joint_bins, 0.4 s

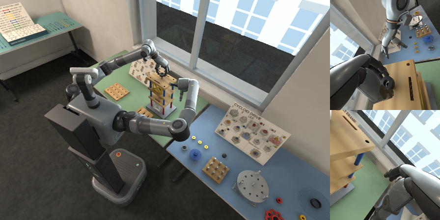R joints 69 108 -65 106 -83 53 -161, 539 -360 304, 0 0 -100, 100 0 0, 96, tips 17 -13 122, 29 106 123, 6 107 125, -18 107 121. L joints 88 20 -42 79 83 -83 0, 563 -160 404, 0 0 -100, -28 96 0, 31, tips 17 -21 123, 26 -69 125, 6 -69 124, -13 -42 57. Torso joints 592. Base. Camera -325 -618 1207, 57 27 -78, 46 -89 3

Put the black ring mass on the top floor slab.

128 128 128 128 128 128 128 255 128 128 128 128 128 128 128 128 128 128 128 128 116 129 123 137 121 135 129 43 127 128 129 128 128 128 128 128 128 128 127 128 128 128 128 128
